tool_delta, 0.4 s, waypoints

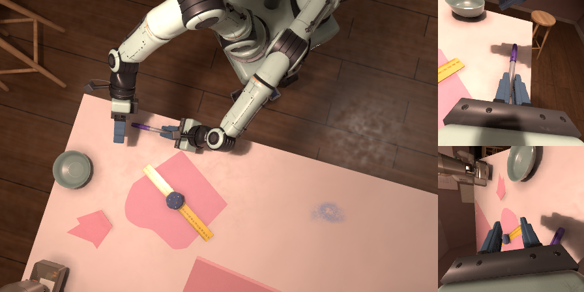R -295 997 135, -20 56 -80, -20 78 59, 40. L -173 1096 157, -79 58 18, 23 0 97, 12. Camera 2025, 0 99 10, 100 0 0

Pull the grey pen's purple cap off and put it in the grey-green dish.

R500500500 L537475476523500483494
